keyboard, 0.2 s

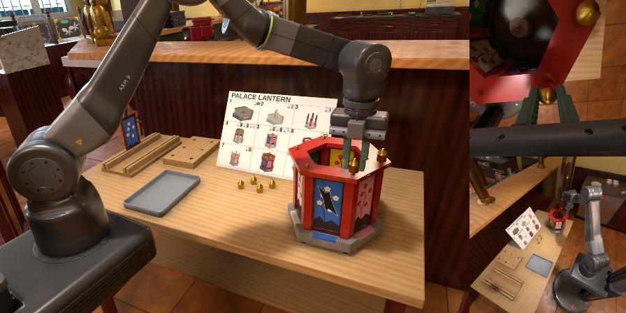R 245 360 663, 0 100 0, 90 0 -45, 23. Base. Camera 610, -3 44 90, 100 7 0

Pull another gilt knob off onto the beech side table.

> a6 r21 w11 x23
